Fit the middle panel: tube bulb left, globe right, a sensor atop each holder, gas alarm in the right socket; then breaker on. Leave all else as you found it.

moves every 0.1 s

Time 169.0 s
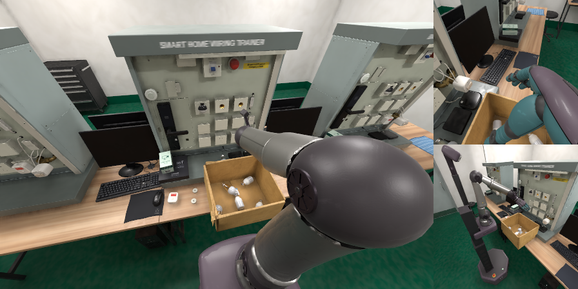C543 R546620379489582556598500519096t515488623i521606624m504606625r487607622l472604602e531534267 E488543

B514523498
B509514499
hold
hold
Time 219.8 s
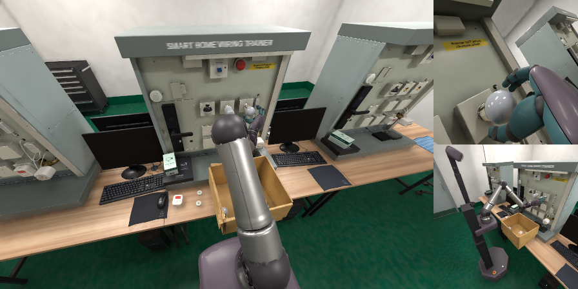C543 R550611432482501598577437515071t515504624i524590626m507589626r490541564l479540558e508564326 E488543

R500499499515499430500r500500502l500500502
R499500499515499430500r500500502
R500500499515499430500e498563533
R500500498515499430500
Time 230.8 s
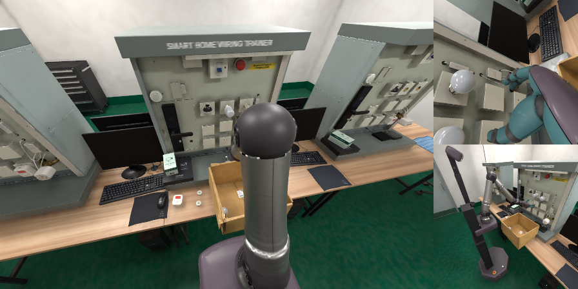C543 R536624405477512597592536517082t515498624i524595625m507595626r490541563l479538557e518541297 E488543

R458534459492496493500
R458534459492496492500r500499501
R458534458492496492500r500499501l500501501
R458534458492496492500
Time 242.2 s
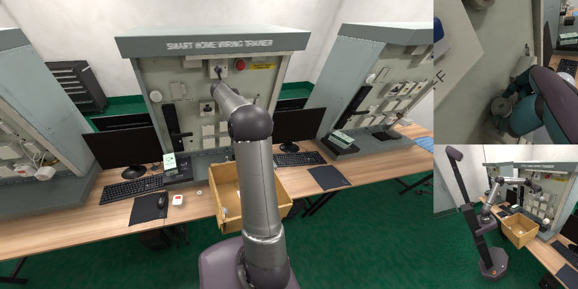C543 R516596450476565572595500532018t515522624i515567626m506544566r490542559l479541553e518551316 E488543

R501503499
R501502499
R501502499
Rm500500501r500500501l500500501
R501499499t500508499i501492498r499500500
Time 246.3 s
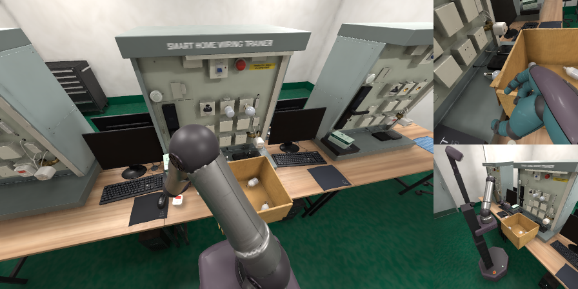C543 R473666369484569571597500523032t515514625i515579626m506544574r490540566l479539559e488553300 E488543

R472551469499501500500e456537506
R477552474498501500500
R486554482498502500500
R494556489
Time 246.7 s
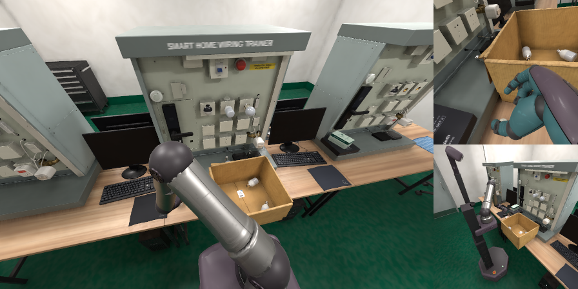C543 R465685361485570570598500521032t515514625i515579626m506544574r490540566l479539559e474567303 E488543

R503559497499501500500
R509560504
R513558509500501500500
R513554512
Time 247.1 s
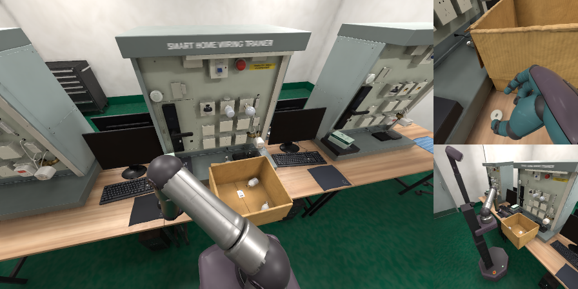C543 R467707362486570570598500519032t515514625i515579626m506544574r490540566l479539559e464585309 E488543

R511548515499501500500e489546514
R508542517
R506538519
R505534519
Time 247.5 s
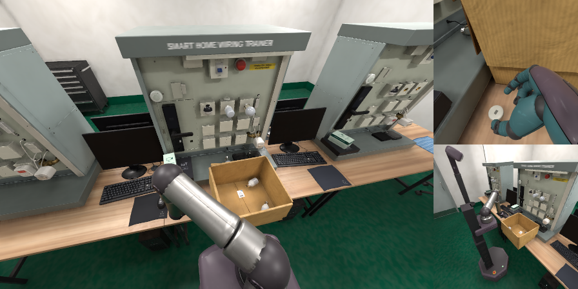C543 R470722369487571570598499519032t515514625i515579626m506544574r490540566l479539559e461601314 E488543

R504523514
hold
hold
hold
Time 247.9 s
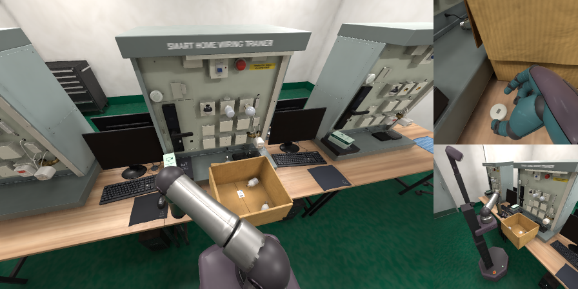C543 R471727372487571569598500519032t515514625i515579626m506544574r490540566l479539559e462607316 E488543

R501506504
R500513508
R501518510
R500518509
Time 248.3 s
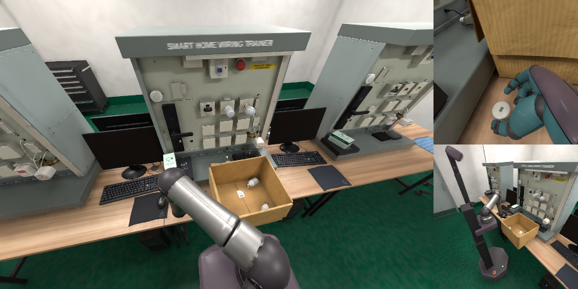C543 R471731374487571569598500519032t515514625i515579626m506544574r490540566l479539559e462611318 E488543

R501514505
R501511502t500501500
R501507500
R501506499500500501500t500506500i500493500
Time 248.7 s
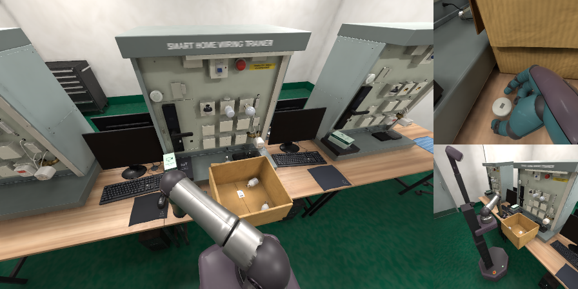C543 R470736375487571569598500519031t515515625i515579626m506544574r490540566l479539559e462615319 E488543

Rt500512500i500487500
R501502500t500512500i500486500
R501501500t500512499i500492499
Rt500501499
Rt500506498i501491497m500500499r500500499l500500499
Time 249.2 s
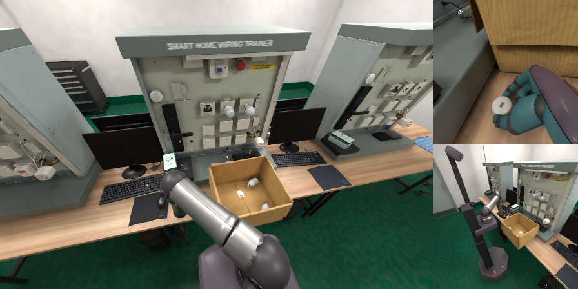C543 R470736376487571570598500519018t515524625i515569626m506544574r490540566l479539559e462616319 E488543

Rt501509497i502486496m500500497r500500497l501500497
Rt501512497i502486496
R501499499i502487497m500500497r500500497
R501495499m500500497r500500497l501501497
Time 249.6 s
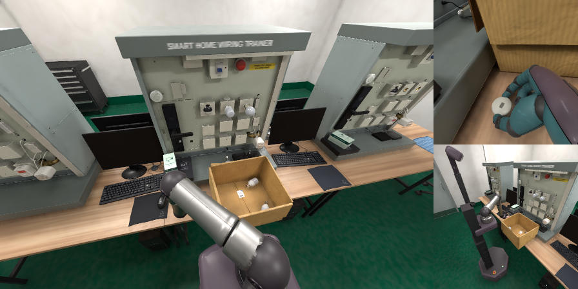C543 R470736376487571569598500519017t515523624i515567625m507544571r490540563l479539556e462616319 E488543

R501489498t500510498i501489498m500500497
R502477492t500507499i501493499m500500497r500500497
R504466484t500506499i501494499m500500497r500501498l500501498e497465489
R506454476
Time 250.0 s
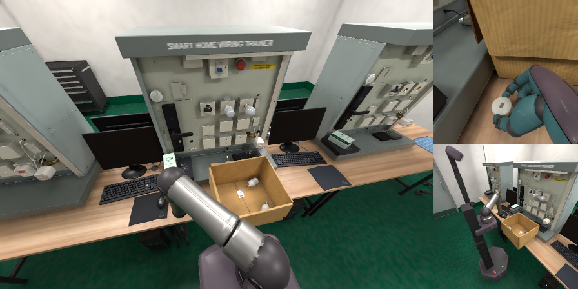C543 R471728372486571569598500519018t515523624i515568626m507544567r490540559l479540553e462609317 E488543

R507447471501500500500l499501500
R507441469t501507499i501492498r499501499
R507439467t501508499i501491498m500500499l500501500
R508438468t501510498i501490497m500500498r500501498l500500499
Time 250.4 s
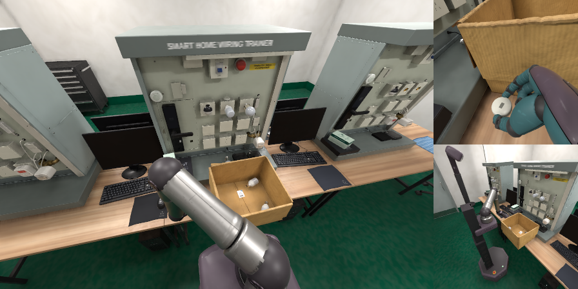C543 R473707361486570570598500519018t515523624i515567626m507544566r490541559l478541553e463589311 E488543

R509438469501500500500t501511498i501489498m500501498r500501498l500501498
R511440473t501513497i501488497m500501498
R514441479501499500500
R518444487m500500499r500501499e533450477
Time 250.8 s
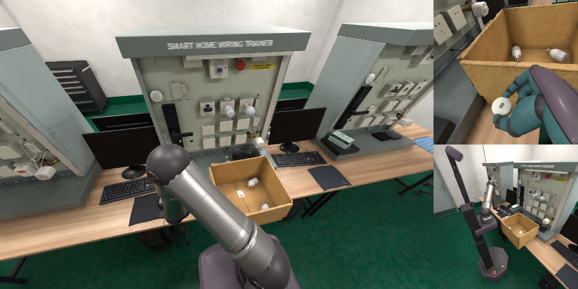C543 R476688353486570570598500520018t515523624i515567626m507545564r490542557l478542552e472568303 E488543

R521446494e537453478
R525448503501500500500
R529450511
R533453520501500500500t501510498i502489497l500500499
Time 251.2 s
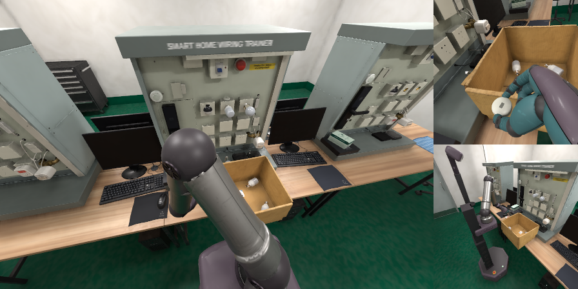C543 R485667354485569570598500521018t515523624i515567626m507545563r490543556l478542551e486552295 E488543

R536455527501499500500t500506499i501493498l501500500
R539457533i501494499m500500501r500499501l501499501
R541458538502499500500m500499502r500499502l501499502
R542459540m500499503r500499502
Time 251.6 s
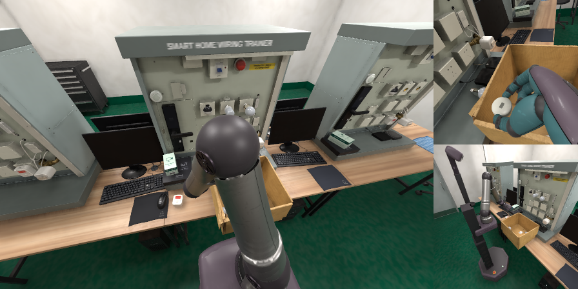C543 R499652366484569571598500522018t515523624i515568626m507544564r490542558l479541552e503542290 E488543

R543459540r500500502
R543458540501499500500l500500501
R543458539
R543458539502499500500m500500501
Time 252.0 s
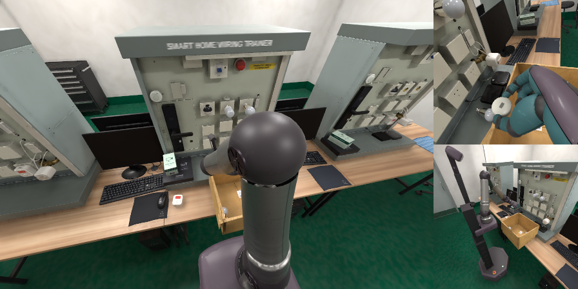C543 R512639379483568571597500523018t515523624i515568626m507544566r490542559l478541553e515537284 E488543

R542458540
R543459540502499500500
R543459540
R543459540501499501500
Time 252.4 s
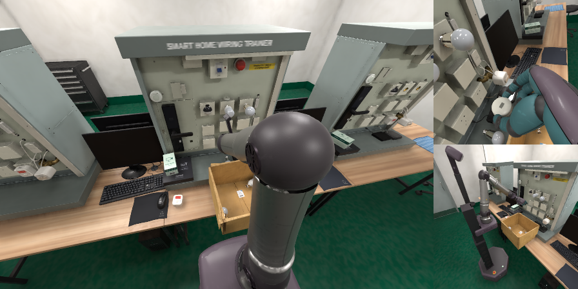C543 R529623395482567572597500524018t515523624i515568626m507544567r490542559l478541554e521536281 E488543

R542458540
R542458539502499500500t501507499i501492498
R542458539502499500500t501506499i501493498
R539460540t501507499
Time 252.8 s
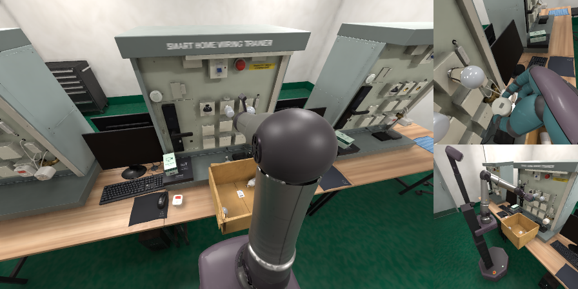C543 R543608409481566573597500525018t515523624i515567626m507544567r490542559l478541554e524536284 E488543

R534462542501499500500t501508498i501492498m500500499r500500499
R524466544t500509498i501491498m500501498l500500499
R516471547t500508499i501492499r500500498
R504477550501500500500t500507499i501493499
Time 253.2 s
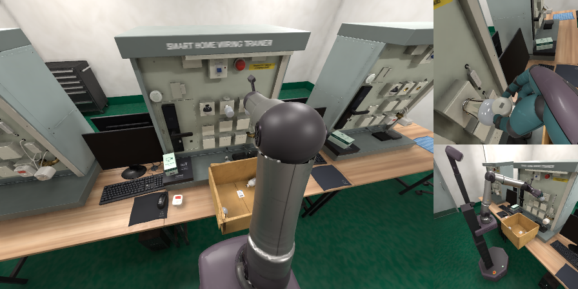C543 R552597426481566573597500526018t515523624i515568626m507545565r490542558l478541553e527539293 E488543

R495482552t501506499i501494499
R489486551m500500501r500500501e498521543
R488490547t501507499i501492498
R488496540t501509499i501491498
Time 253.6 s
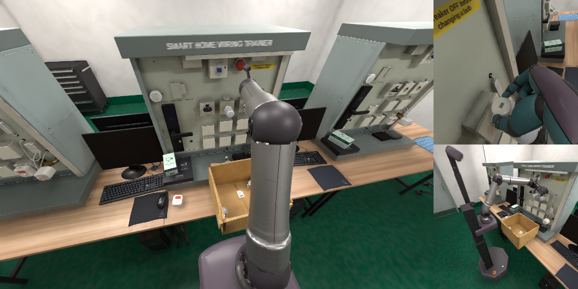C543 R548592444480566573597500526018t515523624i515567626m507545565r490542558l478541553e528546308 E488543

R490502534t501507499i501493498
R492506529t501509498i501492498r500500499
R494507525t500506499i500494499
R496505516r499500500l501500501
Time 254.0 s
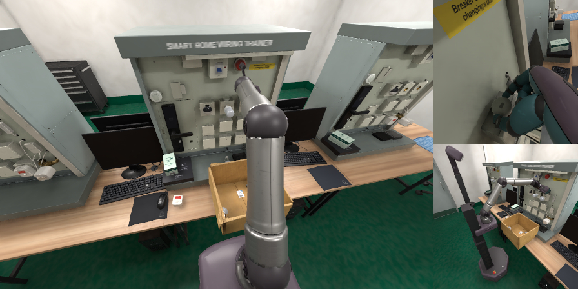C543 R545595455481566573597500526018t515523624i515568626m507545566r490542558l478541553e528553319 E488543

R498502507i501494499
Rm500499501r500500501
hold
R501499499
hold
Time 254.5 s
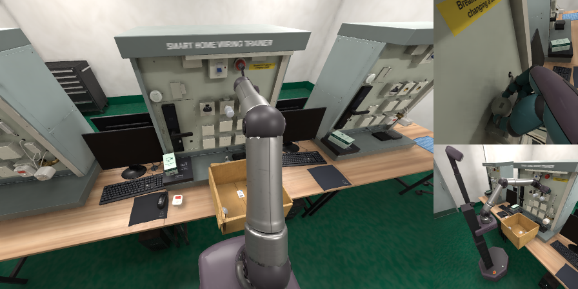C543 R545595456481565573597500525018t515523624i515568626m507544566r490542559l479541553e528555321 E488543

R501500498
R501501497
R501502497
R501504497
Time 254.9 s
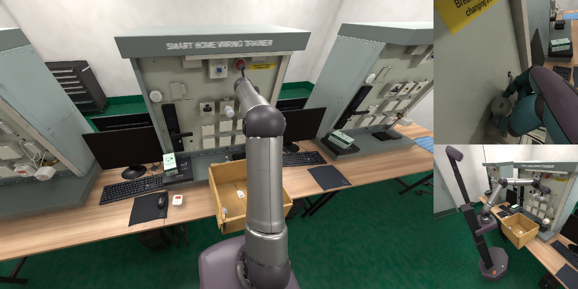C543 R545596456481565573597500526018t515523624i515568626m507544566r490542559l479541553e528554321 E488543

R501504498
R501504498
R501503499
R501503499
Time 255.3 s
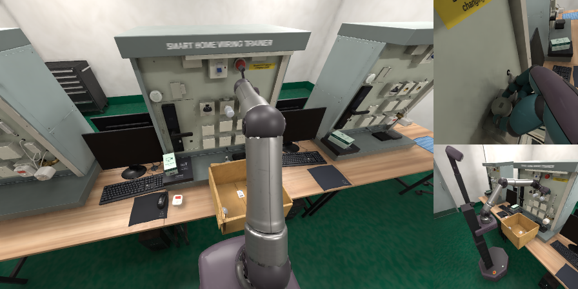C543 R545597455481565573597500526018t515523624i515568626m507544566r490542559l479541553e527554321 E488543

hold
R501499499t500507499i500492498
Rt500508499m500501499
Rr500500499l500500499
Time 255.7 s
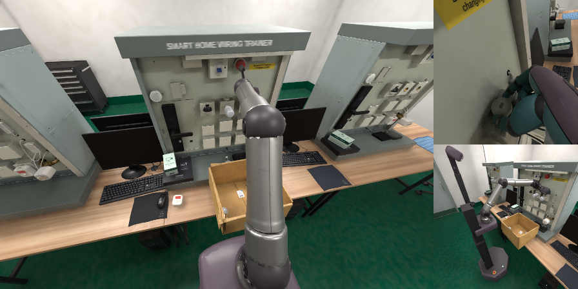C543 R545597456481565573597500525018t515522625i515567626m507544566r490542559l479541553e527554321 E488543

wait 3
Rt500506499i501494499
Rt500502500i500498500
R500499499t500499500i500501500
Rt500498500i500502500
Rt500498500
hold
Rt500495500i500507500m500500501r500500501l500500501
R501498498i500509500m500499504r500500502l501498502
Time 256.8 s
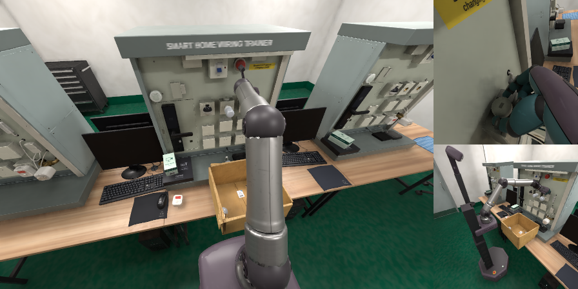C543 R545597456481565573597500525023t515519625i515571626m507545566r490542558l478541553e527554321 E488543

R501496498m499500506l501498503
R502493495i500503500m499500506r500497504l501498503
R503490490m500500505r500498504l500500502
R506489479l500500502
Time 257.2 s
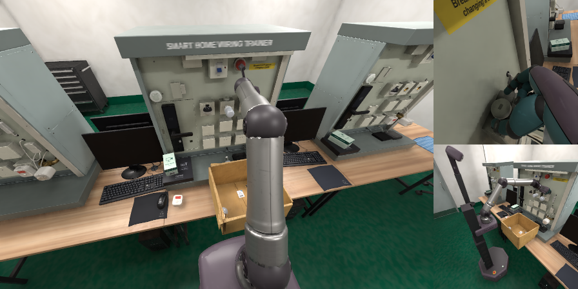C543 R546595454481565573597500525030t515516625i515578626m506544572r490540562l479539556e528553319 E488543

R509489467r500500502l500500502
R513491455r500500502
R514494447l500500502
R510500445498500499500r500500502
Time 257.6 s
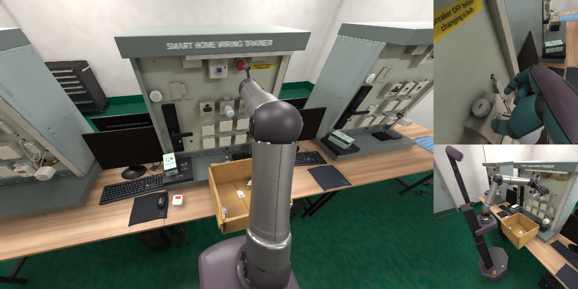C543 R549592441481565573597500525030t515515625i515578626m507544574r490540565l479539558e529545306 E488543

R501507448496500499500t499498500i500502500
R486518456493500498500
R472527463490500498500t500496500i501504500
R461535469487501497500i500503500e486497492
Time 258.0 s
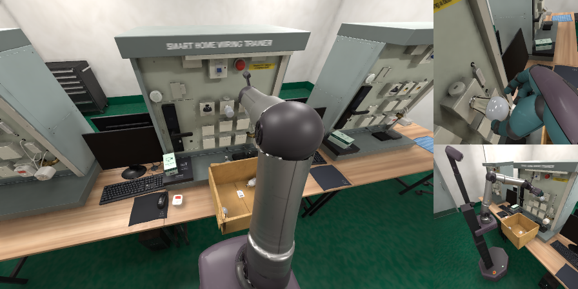C543 R547596426482569570597500525032t515514625i515579626m507544574r490540566l479539559e527539295 E488543

R454538473485501497500t500496500i500504500
R450540474485501497500
R449542474485501497500t500496499i500503499
R450542474485501497500
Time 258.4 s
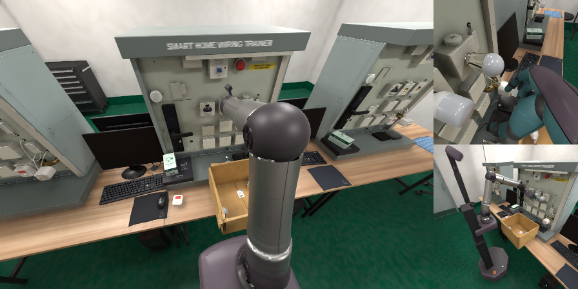C543 R531610416485581557597501524038t515510625i515584626m507544574r490540566l479539559e522540295 E488543

R450542474485501496500t500496500i500504500
R450542475485501496500i500503500
R449542475485500497500t500497500i500504500
R450542475485501497500t500498500
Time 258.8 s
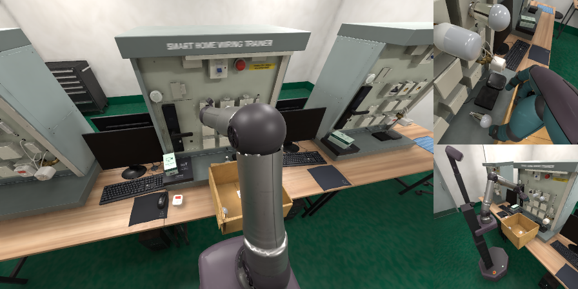C543 R510628405490591540597501523045t515506625i515588625m507544574r490540566l479539559e516543301 E488543

R450542475485501497500t500497500i500504500e473518522
R450543475484501497500t500497500e470521523
R449543475484500497500t500496500i500504500
R450543475485500497500
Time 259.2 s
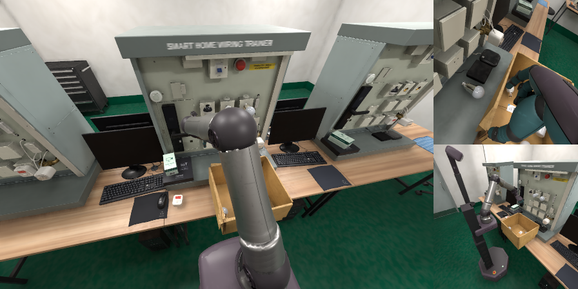C543 R492643396494597522598501521051t515502624i515592625m507544574r490540566l479539559e506550309 E488543

R450542475485501497500t500496500i500503500
R451542475485501497500
R451543475485501497500t500496500i500503500
R451544475485501497500
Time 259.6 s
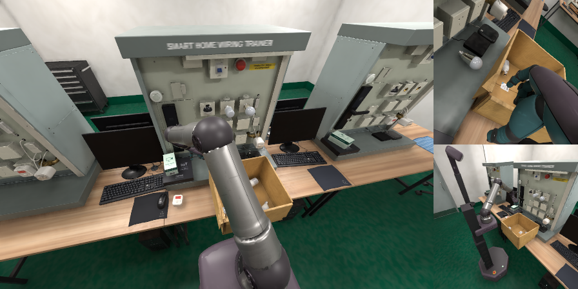C543 R474659387498600503598501520057t515498624i515595625m507544574r490540566l479539559e496561318 E488543

R451544475486501497500t500497500i500504500e464546519
R453544475487500497500t500498500e468549519
R455546475488500497500e472553519
R459547475489500498500e473554516
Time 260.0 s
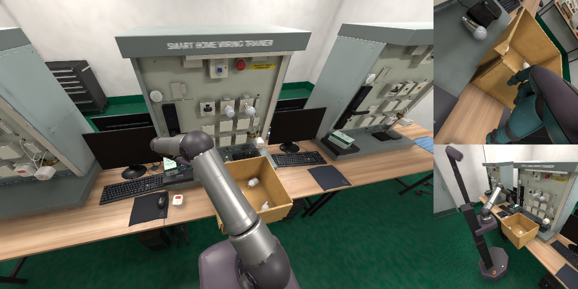C543 R457675378503599487598500519062t515495624i515599625m507544574r490540566l479539559e485578325 E488543

R463549476490501498500
R465550476492501499500
R468552476493501499500
R471552477494500500500e480559502
